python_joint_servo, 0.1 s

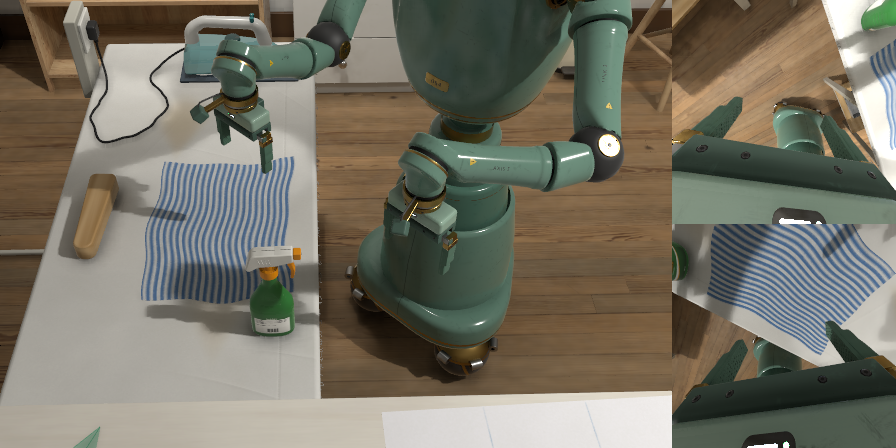R joints 47 -9 -4 75 104 160 116, 550 -159 206, 0 0 -100, 0 -100 0, 110. L joints 59 37 -54 89 105 -125 84, 515 245 207, 0 0 -100, 0 -100 0, 110. Torso joints 362. Camera 1253 736 1210, -50 -46 -73, -69 73 1
right.servo_j([0.824, -0.156, -0.062, 1.310, 1.823, 2.795, 2.018])
right.gripper.move(0.110)
left.servo_j([1.034, 0.641, -0.934, 1.550, 1.826, -2.183, 1.465])
left.gripper.move(0.110)
torso.move(0.362)

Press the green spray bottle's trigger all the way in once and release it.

right.servo_j([0.826, -0.158, -0.058, 1.306, 1.826, 2.786, 2.024])
left.servo_j([1.034, 0.639, -0.934, 1.546, 1.824, -2.182, 1.462])
